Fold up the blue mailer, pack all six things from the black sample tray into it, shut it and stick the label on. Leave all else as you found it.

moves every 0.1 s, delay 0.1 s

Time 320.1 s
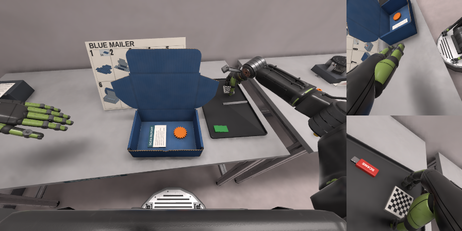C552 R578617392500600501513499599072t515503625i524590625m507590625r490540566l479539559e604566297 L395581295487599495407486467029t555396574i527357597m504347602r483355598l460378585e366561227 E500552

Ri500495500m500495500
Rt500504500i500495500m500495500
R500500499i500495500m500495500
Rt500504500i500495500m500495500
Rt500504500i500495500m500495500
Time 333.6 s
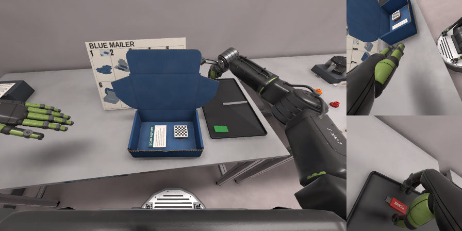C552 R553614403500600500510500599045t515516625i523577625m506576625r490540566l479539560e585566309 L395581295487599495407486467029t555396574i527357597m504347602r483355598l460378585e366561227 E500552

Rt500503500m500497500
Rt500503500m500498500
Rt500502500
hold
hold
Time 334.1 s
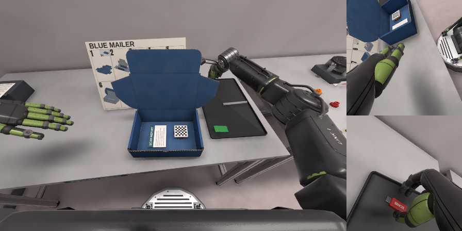C552 R553614403500600500510500599036t515521625i523572625m506572625r490540566l479539560e585566309 L395581295487599495407486467029t555396574i527357597m504347602r483355598l460378585e366561227 E500552

R502500498
R503502498
R503503498e502498500
R502503498
R502502499
R502503499
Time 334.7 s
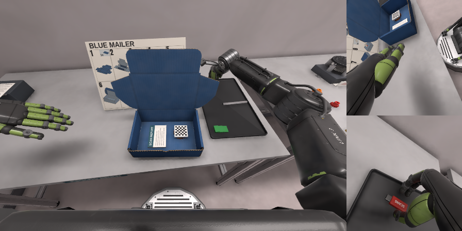C552 R554615402500600500510500599036t515521625i523572625m506572625r490540566l479539560e586565308 L395581295487599495407486467029t555396574i527357597m504347602r483355598l460378585e366561227 E500552

R502503499
R501504499
R501504498
R501499499
hold
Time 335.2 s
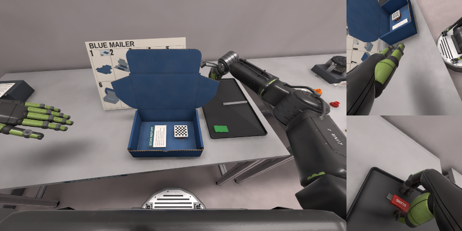C552 R554617402500600501510499599036t515522625i523572625m506572625r490540566l479539560e586567308 L395581295487599495407486467029t555396574i527357597m504347602r483355598l460378585e366561227 E500552

hold
hold
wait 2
Rt500502499i500499500m500499500
R501499498t500506500i500495500m500495500
Rt500505500
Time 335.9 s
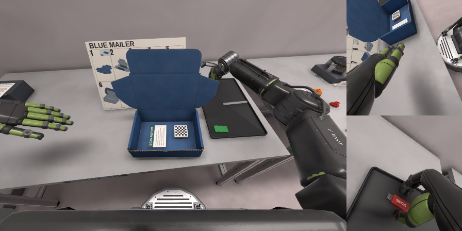C552 R554617402500600500510500599034t515522624i523571625m506572625r490540566l479539560e586566308 L395581295487599495407486467029t555396574i527357597m504347602r483355598l460378585e366561227 E500552

Rt500504500i500495500m500495500
Rt500505500i500495500m500495500
Ri500495500m500495500
Rt500504500i500495500m500495500
Rt500505500i500495500m500495500
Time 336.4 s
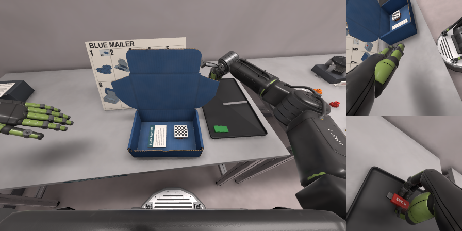C552 R554617402500600500510500599019t515529625i524563626m506563625r490540566l479539560e586567308 L395581295487599495407486467029t555396574i527357597m504347602r483355598l460378585e366561227 E500552

Rt500500499m500497500
Rt500505498i500498499m500499499
R501500499t501510497i499497498m500497498r500500498l500500498
Rt501514496i499496498m500496497r500500497
R500500499t501512497l501500497
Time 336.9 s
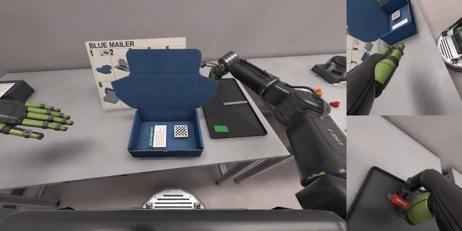C552 R554617402500600500510500599016t515530624i524561625m506562625r490540565l479539559e586567308 L395581295487599495407486467029t555396574i527357597m504347602r483355598l460378585e366561227 E500552

Rr500500497
R501500499r500500497l501501498
Rl500500498
Rr500500497l500500498
hold
Rr500501497l500500498
hold
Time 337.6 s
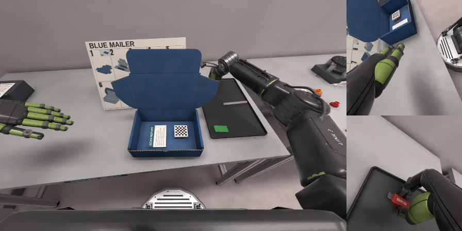C552 R554618402500600500510500599016t515531624i523562625m507562625r491540559l479540554e586567308 L395581295487599495407486467029t555396574i527357597m504347602r483355598l460378585e366561227 E500552

hold
Ri499494498r499501499l500501498
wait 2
R501491499t502510498r500501499l500501499
R501481498
R504473490500497500500
R507472478500493500500
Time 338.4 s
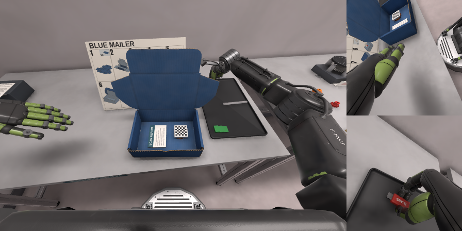C552 R554614402500600500510500599016t515531624i523561625m507562624r490542556l478541551e587565308 L395581295487599495407486467029t555396574i527357597m504347602r483355598l460378585e366561227 E500552

R509475465500489500500
R511480457500487500500
R515486454499485500500e541495469
R518491455499484501500
R517494454499484501500
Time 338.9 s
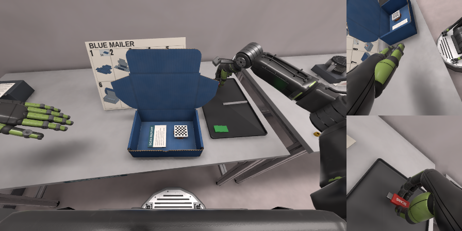C552 R560602383501600501490499599016t515531624i523561625m507562624r490542556l478541551e606562296 L395581295487599495407486467029t555396574i527357597m504347602r483355598l460378585e366561227 E500552

R516494453499484500500
R515495451499484500500
R512494450499483501500e527491458
R505494452499483501500
R499493456499482500500
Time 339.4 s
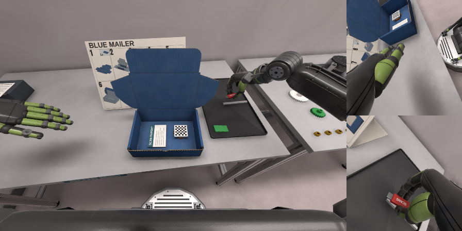C552 R568600358501600500461500592016t515531624i523561625m507562624r490542556l478541551e623559275 L395581295487599495407486467029t555396574i527357597m504347602r483355598l460378585e365561227 E500552

R495493456499482500500
R493491455499482501500
R491491459499482501500
R488492465500482501500
R480492473499482500500
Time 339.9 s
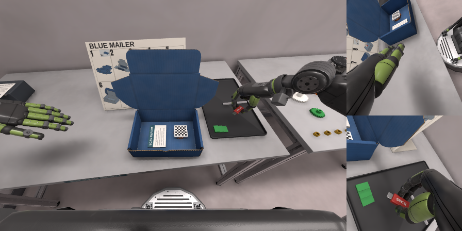C552 R565596334501600500433500574016t515531624i523561625m507562624r490542556l478541551e629556259 L395581295487599495407486467029t555396574i527357597m504347602r483355598l460378585e366561227 E500552

R472492480499482500500t501511497i500495499m499496499r500501500
R463491484499482501500
R456492485499483501500
R453494488500483500500e485503537
R453496492500483500500
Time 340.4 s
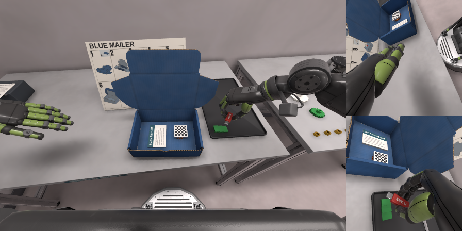C552 R548592323500600500412500548016t515531624i524562625m506562625r490543556l478541551e627557266 L395581295487599495407486467029t555396574i527357597m504347602r483355598l460378585e365561227 E500552

R454497497500484500500
R454499500500485500500
R453500501500484501500
R453503501500484501500
R458513504500487500500
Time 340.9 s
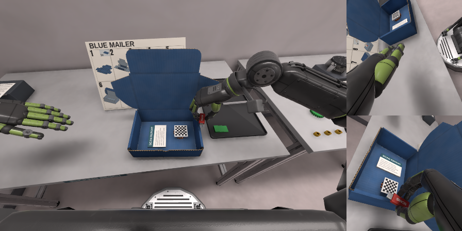C552 R522590321501600500402500519016t515531624i524562625m506562625r490543556l478541551e613559289 L395581295487599495407486467029t555396574i527357597m504347602r483355598l460378585e366561227 E500552

R466524507500489500500e470512524
R480534504500492501500
R492539500500494501500
R498533498
R500522499501499501500
